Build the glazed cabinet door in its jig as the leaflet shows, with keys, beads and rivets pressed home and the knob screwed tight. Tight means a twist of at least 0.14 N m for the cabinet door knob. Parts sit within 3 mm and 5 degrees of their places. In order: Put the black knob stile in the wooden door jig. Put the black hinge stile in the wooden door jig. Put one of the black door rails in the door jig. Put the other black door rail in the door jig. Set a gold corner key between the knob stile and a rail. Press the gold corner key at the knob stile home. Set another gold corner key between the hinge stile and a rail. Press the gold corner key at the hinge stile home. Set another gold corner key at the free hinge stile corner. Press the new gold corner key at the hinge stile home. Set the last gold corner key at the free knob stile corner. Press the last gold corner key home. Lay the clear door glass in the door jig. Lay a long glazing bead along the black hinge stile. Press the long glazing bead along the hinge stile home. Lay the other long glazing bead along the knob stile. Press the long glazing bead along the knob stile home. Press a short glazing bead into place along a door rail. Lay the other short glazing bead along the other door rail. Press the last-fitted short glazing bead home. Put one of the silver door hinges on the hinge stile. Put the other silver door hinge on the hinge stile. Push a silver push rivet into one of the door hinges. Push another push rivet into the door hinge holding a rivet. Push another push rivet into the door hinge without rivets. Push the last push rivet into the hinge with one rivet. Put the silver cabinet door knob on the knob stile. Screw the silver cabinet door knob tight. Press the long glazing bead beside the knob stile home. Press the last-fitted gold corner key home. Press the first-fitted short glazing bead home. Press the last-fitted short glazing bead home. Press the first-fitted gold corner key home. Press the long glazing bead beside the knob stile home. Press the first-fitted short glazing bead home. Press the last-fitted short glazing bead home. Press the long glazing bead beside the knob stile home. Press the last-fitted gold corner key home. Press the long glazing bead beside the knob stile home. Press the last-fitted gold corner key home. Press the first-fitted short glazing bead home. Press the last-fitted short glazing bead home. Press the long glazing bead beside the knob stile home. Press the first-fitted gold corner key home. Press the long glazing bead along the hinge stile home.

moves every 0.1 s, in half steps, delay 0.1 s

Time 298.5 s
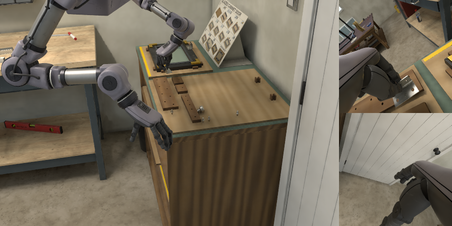C530 R478666499496600491597501476096t515488623i526605624m505606625r484606622l460602603e377616531 L487686685501600500598499522000t515460624i521448626m505449625r488457556l472459551e447596715

B490495509
B485493513
B484492515
B489495510
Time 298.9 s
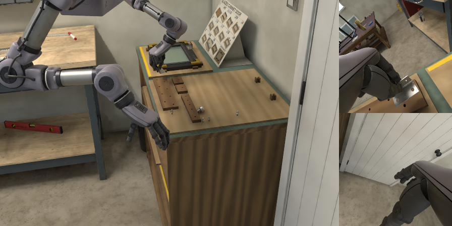C530 R475666499497600491598501479096t515488623i526605624m505606625r484606622l460602603e373616528 L478686685501600500597499525000t515460624i521448626m505449625r488457556l472459551e438596714

B490496509
B485494513
B484493515
B489495510
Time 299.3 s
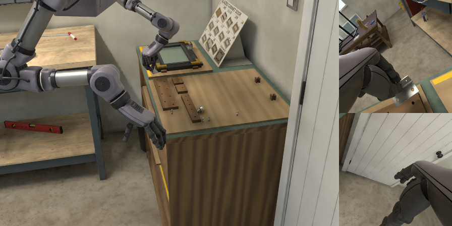C530 R472666500497600491598501483096t515488623i526605624m505606625r484606622l460602603e370616525 L467686686501600500596499529000t515460624i521448626m505449625r488457556l472459551e428596713

B490496509
B486494513
B483493516
hold
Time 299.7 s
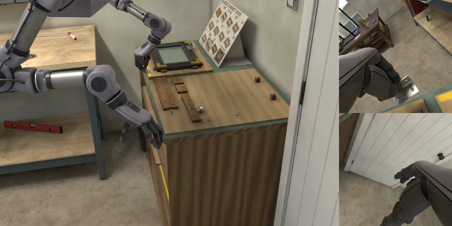C530 R469666500497600491599501486096t515488623i526605624m505606625r484606622l460602603e367616522 L459686686501600500595499532000t515460624i521448626m505449625r488457556l472459551e418596712

hold
hold
hold
hold
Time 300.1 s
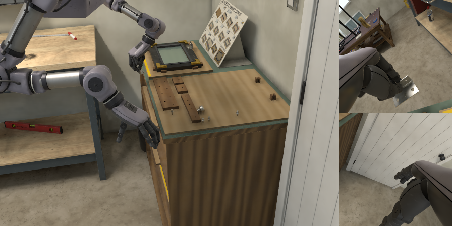C530 R468666500497600491599501488096t515488623i526605624m505606625r484606622l460602603e365616520 L454686686501600500594499534000t515460624i521448626m505449625r488457556l472459551e413596711

hold
hold
hold
L520496517500488500500
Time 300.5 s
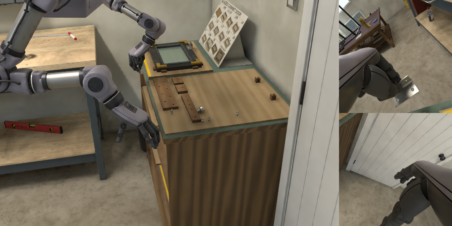C530 R467666500497600491599502488096t515488623i526605624m505606625r484606622l460602603e365616520 L454686686500600500594499534000t515460624i521448626m505449625r488457556l472459551e413596711

L542492534499474501500i499511495m500507497
L559486551500464503500
L563486552499460501500
L563488552499458501500
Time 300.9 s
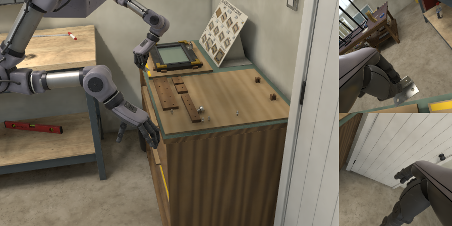C530 R467666501497600491599502488096t515488623i526605624m505606625r484606622l460602603e365616520 L460685692499600500588501547000t515460624i521448625m505449625r488457556l472459551e423589718

L562488554499458501500
L563488552499458501500
L560488550499460501500
L559488548499460501500
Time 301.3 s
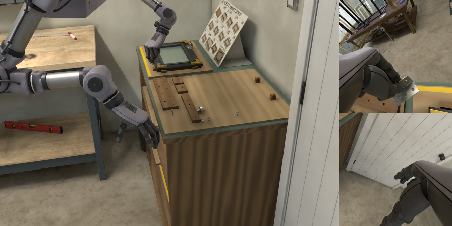C530 R467666500497600491599502488096t515488623i526605624m505606625r484606622l460602603e365616520 L473683702498600499570502571000t515460624i521448625m505449626r488457556l472459551e434581723

L556490548499460501500
L555490547500460500500
L555492547500458500500
L552492544500460500500
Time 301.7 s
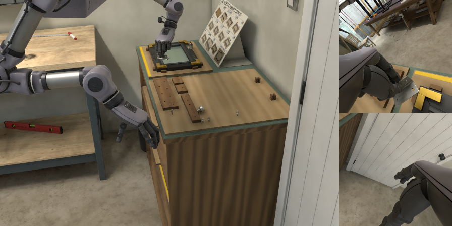C530 R467666500497600491599502488096t515488623i526605624m505606625r484606622l460602603e365616520 L485680712498600497547504588000t515460624i521448625m505449626r488457556l472459551e440582723

L550494543497460500500
L548494540499460499500
L548494540500460500500
L545496540500460500500
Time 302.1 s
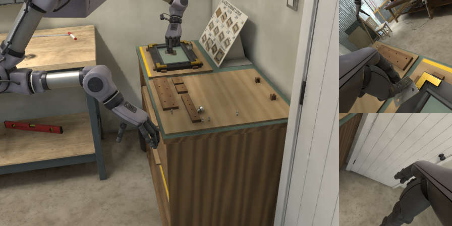C530 R467666500497600491599502488096t515488623i526605624m505606625r484606622l460602603e365616520 L495679721498600495520505598000t515460624i521448625m505449626r488457556l472459551e444586721

L543498536500460500500
L542498534500458500500
L540498533501460499500
L537500533501458499500
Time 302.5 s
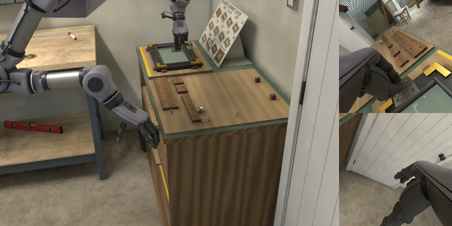C530 R467666500497600491599502488096t515488623i526605624m505606625r484606622l460602603e365616520 L504678728499600494491506599000t515460624i521448625m505449626r488457556l472459551e449589718

L536500532501458499500
L535500530501458499500
L533500526501460499500
L529502525500460500500
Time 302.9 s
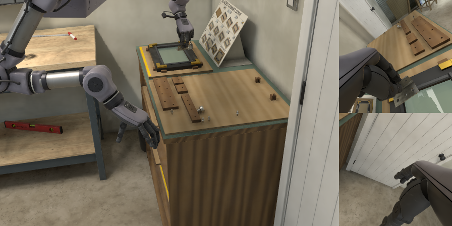C530 R467666500497600491599502488096t515488623i526605624m505606625r484606622l460602603e365616520 L512678735501600495462506592000t515460624i521448625m505449626r488457556l472459551e452590717

L529504525500458500500
L527506523501458499500
L526506522503460500500m500508496
L523506519503458500500
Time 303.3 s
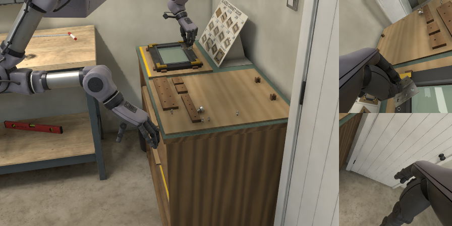C530 R467666500497600491599502488096t515488623i526605624m505606625r484606622l460602603e365616520 L518679740503600495437505578000t515460624i521448625m505449626r488457556l472459551e453590717

L523504516501458499500
L520506517501460499500
L520508517501460499500
L519508515501460501500
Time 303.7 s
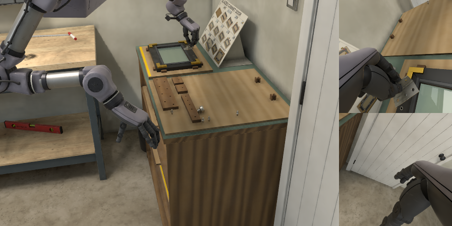C530 R467666500497600491599502488096t515488623i526605624m505606625r484606622l460602603e365616520 L522680744504600497417505556000t515460624i521448625m505449626r488457556l472459551e450589718

L519508512501458501500
L519508512503460500500
L516510512503460500500
L514510511501460501500
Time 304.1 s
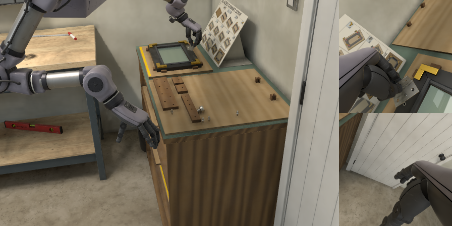C530 R467666500497600491599502488096t515488623i526605624m505606625r484606622l460602603e365616520 L526682747503600499405503530000t515460624i521448625m505449626r488457556l472459551e447589719

L514512511501460501500
L517520511501458501500
L516526510503462500500
L511530505501474499500
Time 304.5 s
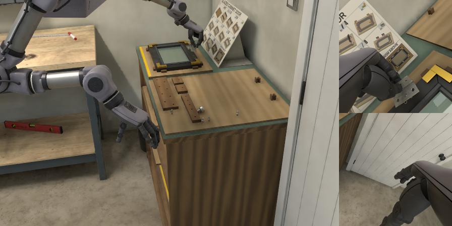C530 R467666500497600491599502488096t515488623i526605624m505606625r484606622l460602603e365616521 L529684749502600500400502501000t515460624i521448625m505449626r488457556l472459551e444594716

L504532504501486499500
L502522504
L501508501501498501500
L500500500
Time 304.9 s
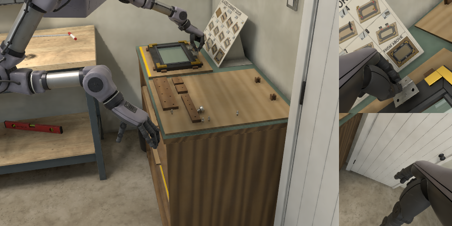C530 R467666500497600490599502488096t515488623i526605624m505606625r484606622l460602603e365616521 L531690750502600501401503488000t515460624i521448625m505449626r488457556l472459551e446601711

hold
hold
L499502501503496491500
L497504500504494484500
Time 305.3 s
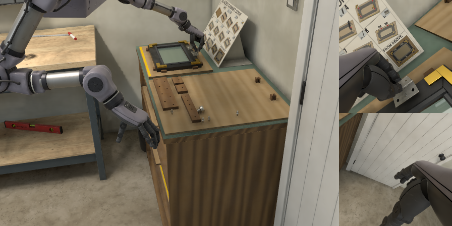C530 R467666500497600491599502488096t515488623i526605624m505606625r484606622l460602603e365616520 L531690750502600501401502488000t515460624i521448625m505449626r488457556l472459551e446601711

L496508499503494489500
L500508500
L501508501
L500510500
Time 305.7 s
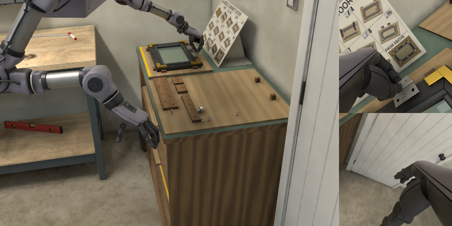C530 R467666500497600491599502488096t515488623i526605624m505606625r484606622l460602603e365616520 L531691750509600503402509485000t515460624i521448625m505449626r488457556l472459551e443602711

L499510499
L500508500
L499510501m500509495
L497512500
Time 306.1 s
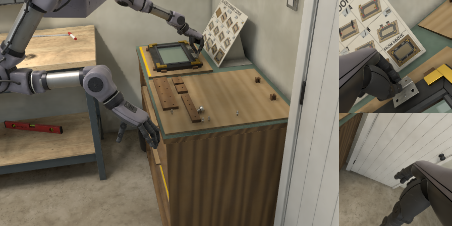C530 R467666500497600491599502488096t515488623i526605624m505606625r484606622l460602603e365616520 L531693750509600503402509485000t515460624i521448625m505449626r488457556l472459551e444604710

hold
hold
hold
Lt502487495i499508497m500507496
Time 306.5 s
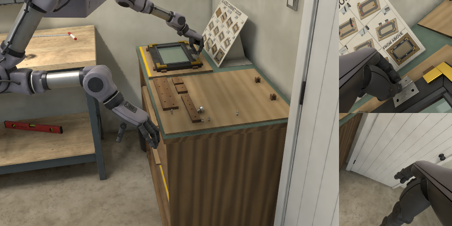C530 R467666500497600491599502488096t515488623i526605624m505606625r484606622l460602603e365616521 L531694750509600503402509485000t515460624i521448625m505449626r488457556l472459551e445604709

Lt501495499i500503499m500502499
Lt500501500i500499500m500499500
hold
Li500499500
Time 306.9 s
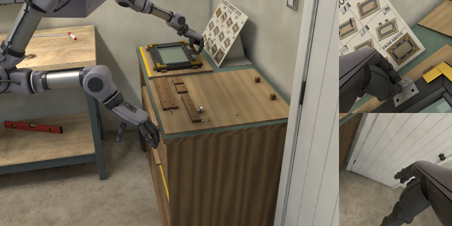C530 R467666500497600491599502488096t515488623i526605624m505606625r484606622l460602603e365616520 L530694750509600503402509485000t515462624i521447626m505447626r488457556l472459551e445604709

Lt500501500i500499500m500499500
Lt500503500i500497500m500497500
Lt500507500i501492500m500491499r500501503l500501502
Lt500507500i501492500m500491499r500503506l501502505
Lt500504500m500494500r500503507l501502506
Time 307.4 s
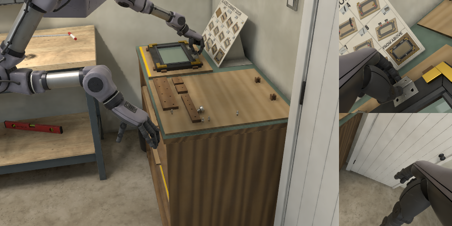C530 R467666500497600491599502488096t515488623i526605624m505606625r484606622l460602603e365616520 L530694750509600503402509485011t515467624i521441626m505441625r488458557l472460552e445604709

Lr500502506l500502505
Lr500500504l500501503
Ll500500502
hold
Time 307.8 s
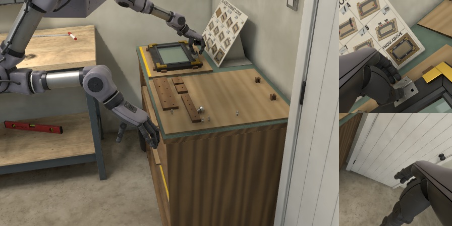C530 R467666500497600491599502488096t515488623i526605624m505606625r484606622l460602603e365616520 L530694750509600503402509485017t515469624i522437626m505437625r489460565l473463558e445604709

Lr500500501
L500496500
L500492500
L501484501
L501474501
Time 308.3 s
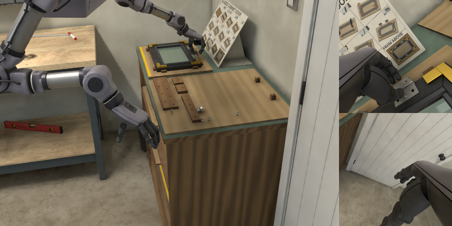C530 R467666500497600491599502488096t515488623i526605624m505606625r484606622l460602603e365616520 L530694750509600503402509485017t515469624i522437626m505437625r489460566l473462559e444604709

L499454501
L499440501
L500434500
L501438499
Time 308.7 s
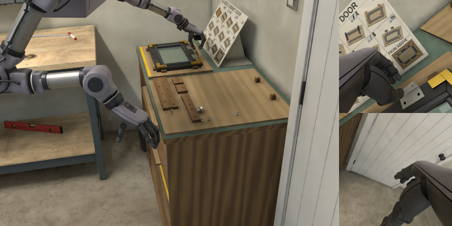C530 R467666500497600491599502488096t515488623i526605624m505606625r484606622l460602603e365616520 L530685750509600503402509485017t515469624i522437626m505437625r489460566l473462559e440597715

L500450497
L500468497
L500484497
hold
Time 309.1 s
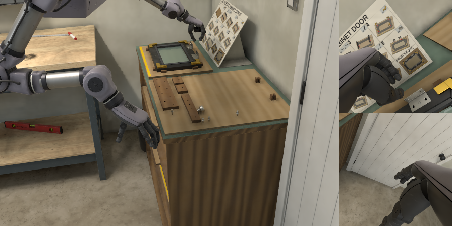C530 R467666500497600491599502488096t515488623i526605624m505606625r484606622l460602603e365616520 L531675750509600503402509485017t515469624i522437626m505437625r489460566l473462559e438586721

hold
hold
hold
Lt500504501i500494501m500504497
Lt500517503i502480503m500515485
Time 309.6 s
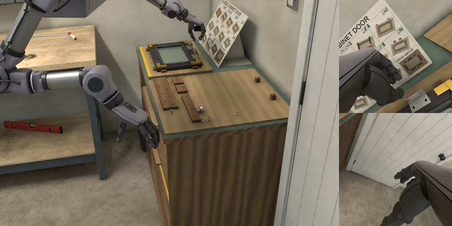C530 R467666500497600491599502488096t515488623i526605624m505606625r484606622l460602603e365616520 L531674750509600503402509485017t515469624i522437626m505437625r489460566l473462559e438585721

Lt500532501i503467501m500518468
Lt500535498i503467497m500513459
Lt501526496i502479496m500504471
Lm500501486
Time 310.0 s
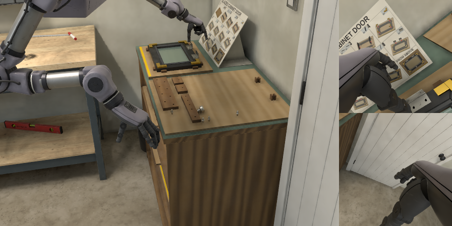C530 R467666500497600491599502488096t515488623i526605624m505606625r484606622l460602603e365616520 L531674750509600503402509485060t514504625i525401626m505457585r489460566l473462559e438585721

Lm500500494
Lm500500496
Lm500499497
B500500495
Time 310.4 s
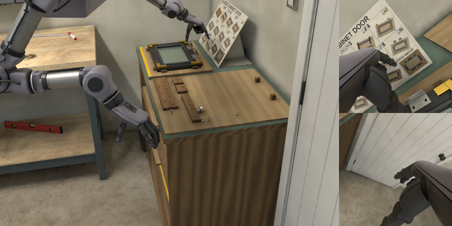C530 R467666500497600491599502488096t515488623i526605624m505606625r484606622l460602603e365616520 L531674750509600503402509485071t515512623i526396625m505457576r489460566l473462559e438585721

B500500488
B500500484
B500500488
B500500490
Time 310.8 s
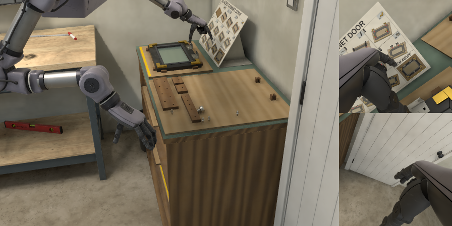C530 R465666499497600491599502485096t515488623i526605624m505606625r484606622l460602603e363616522 L535674747509600503401509487071t515512623i526396625m505456574r489460566l473462559e441585721

B500500486
B501499484
B501499489
B500500490
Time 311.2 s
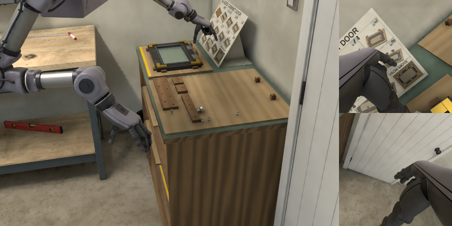C530 R461666497497600491598502481096t515488623i526605624m505606625r484606622l460602603e361616524 L542674742509600502401509492071t515512623i526396625m505456574r489460566l473462559e446585720

B500500486
B500500485
B500500489
B500500489
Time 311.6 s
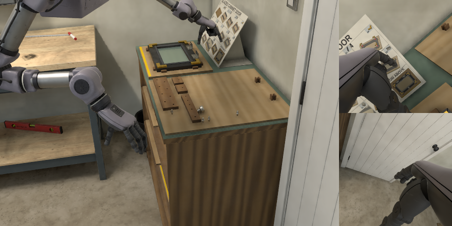C530 R458666495496600491597501478096t515488623i526605624m505606625r484606622l460602603e358616526 L547674737509600502401509495071t515512623i526396625m505456574r489460566l473462559e451585718

B500500485
B500500486
B500500489
B500500488
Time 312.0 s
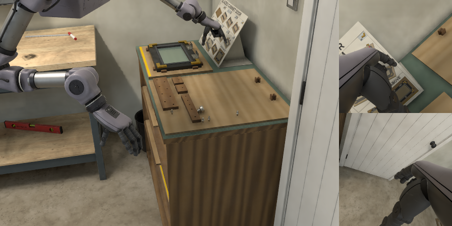C530 R455666494496600491597502474096t515488623i526605624m505606625r484606622l460602603e356616528 L552674732509600502400509499071t515512623i526396625m505456574r489460566l473462559e456585717

B500500484
B500500487
hold
hold
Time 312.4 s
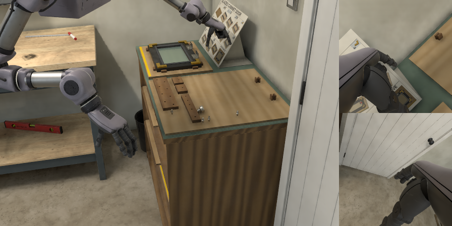C530 R451666493496600491596502471096t515488623i526605624m505606625r484606622l460602603e354616530 L557674727509600501400509502071t515512623i526396625m505456574r489460566l473462559e460585716

hold
hold
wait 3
L496500473498508503500t500492502i500505501
L493498445497518505500t500489502i499509501
